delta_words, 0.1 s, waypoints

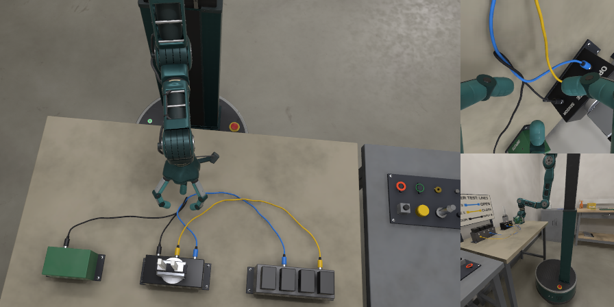R -84 1108 286, -4 83 -56, -6 -56 -83, 59, tips 0 -37 145, 33 19 144, -33 19 145. Base. Camera 2020, 4 93 36, 100 -4 0

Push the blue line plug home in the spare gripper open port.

R right 3 up 2 away 49 tipnear 2 open 1t500499500i500500500m500500500 B500500500
